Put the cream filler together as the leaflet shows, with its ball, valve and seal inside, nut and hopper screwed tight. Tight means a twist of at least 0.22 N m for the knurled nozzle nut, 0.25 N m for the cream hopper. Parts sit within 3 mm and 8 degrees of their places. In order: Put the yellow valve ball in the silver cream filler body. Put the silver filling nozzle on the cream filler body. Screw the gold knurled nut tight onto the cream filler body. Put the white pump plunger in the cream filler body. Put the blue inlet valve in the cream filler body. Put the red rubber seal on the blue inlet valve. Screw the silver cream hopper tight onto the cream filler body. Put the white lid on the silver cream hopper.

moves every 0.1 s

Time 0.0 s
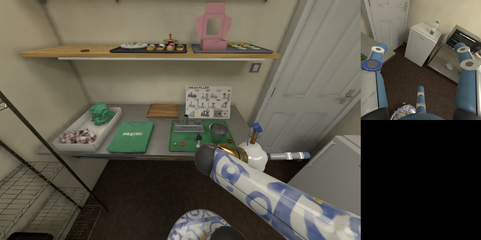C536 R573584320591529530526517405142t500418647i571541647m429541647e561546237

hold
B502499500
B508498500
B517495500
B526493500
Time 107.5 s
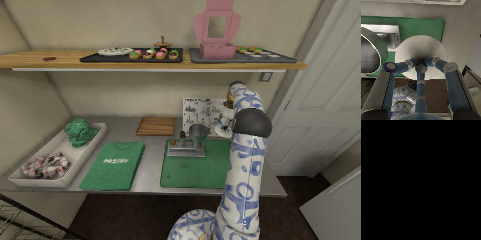C536 R565621401501600503588501453019t500483646i516509646m484509646e547554322

R463486503499498500500
R452493505499497500500e485498500
R443497505500496500500e483498500
R440498505500496500500
R445499504500496500500
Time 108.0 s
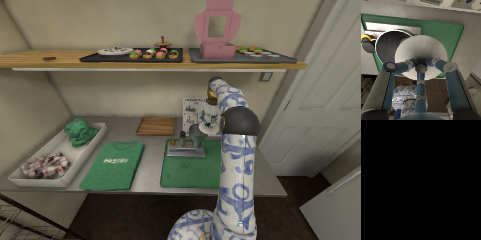C536 R539617403501600502591500458019t500483646i516509646m485509646e539553322

R456501504500497501500
R470503502500498501500
R482503501
R491503500
hold
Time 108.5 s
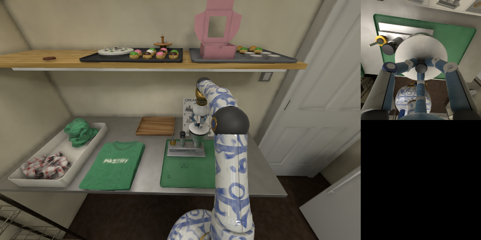C536 R527619404500600502592501460019t500483646i516509646m485509646e533554323

hold
R501500500
hold
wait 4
R500502501501500500500
R500505501
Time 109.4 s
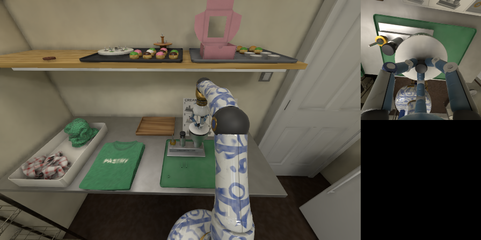C536 R527619404500600503592501460019t500483646i516509646m485509646e533553323

R500508500
R501509500
R500507500
R500505500
hold
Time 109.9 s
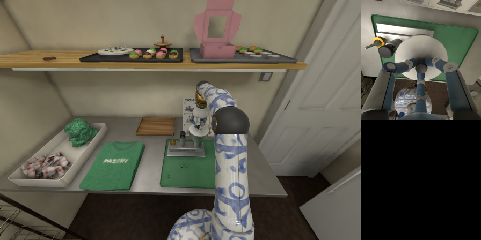C536 R527623404500600503592501460019t500483646i516509646m485509646e533554323

hold
Rt500515493i480487488m519490489
Rt500505498i493495497m507496497
Rt500499500i501500500m499500500
Rt500499500i501501500m499501500
Rt500498500i501501500m499501500
Rt500498500i501501500m499501500
Rt500494500i504502500m495503500
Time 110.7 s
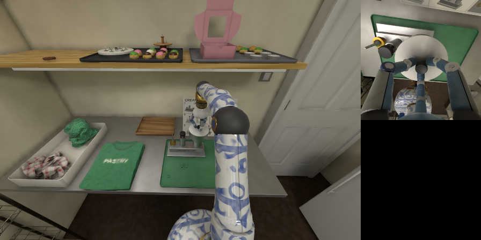C536 R527623404500600503592501460025t500480646i518511647m482510646e533554323

Rt500489500i511506500m490506500
Rt500485500i517510499m486508500
Rt500485500i520511499m484509500
Ri513507499m486508500
Ri503502500m489506500
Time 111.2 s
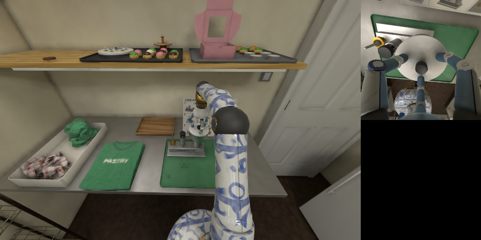C536 R527623404500600503592501460068t500461647i538522646m463521646e533554323

Ri497499501m496502500
Rm502499500
R500499500m505498501
R500496500i499499500
R500493500
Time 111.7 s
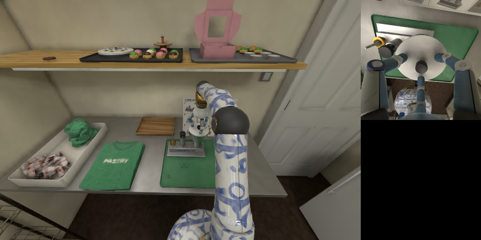C536 R527622404500600503592501460065t500460647i535520647m465521647e533554323

R500488500501500499500m501499500
R500485499502499499500
R502486499505499499500
R506491499508499498500
R514494499513498497500
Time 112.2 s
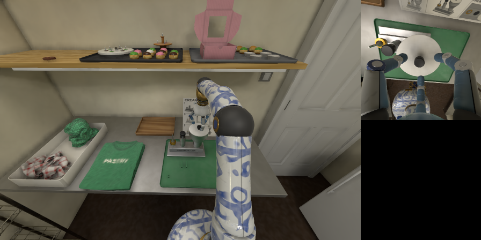C536 R529617404502599512592502462064t500460647i535520646m465520647e533550318

R522493498516498496500
R529488498518498495500
R534484499519497495500
R537480500519497495500
R538477499518498495500
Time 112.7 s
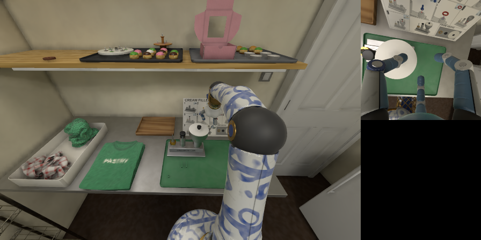C536 R545609405508590544594507467064t500460647i535520646m465520647e536540301

R537477499518498494500
R536480498518498494500
R531483499517498494500
R524487500515498495500
R514491500512499496500
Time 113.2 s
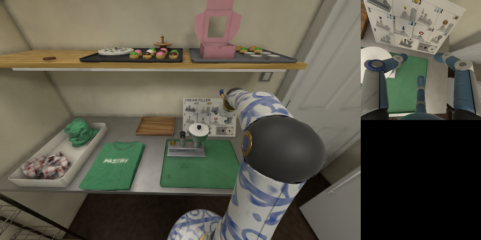C536 R561600405513572568596507473064t500460647i535520646m465520647e537536287

R507494499508499497500
hold
hold
R500500501
hold
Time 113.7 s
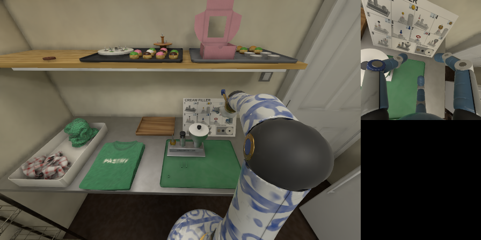C536 R562599405514568572596507474064t500460647i535520646m465520647e537536285

R500500500501500500500
hold
hold
hold
hold
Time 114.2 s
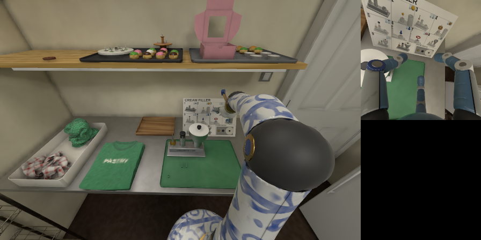C536 R562599405514568572596507474064t500460647i535520646m465520647e537536284

hold
hold
hold
hold
hold
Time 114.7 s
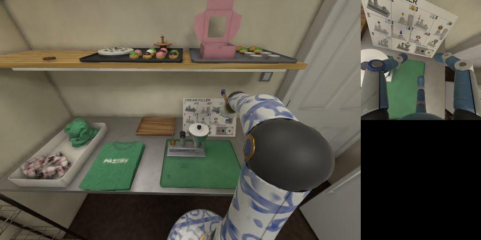C536 R562599405514568572596507474064t500460647i535520646m465520647e537536285

done
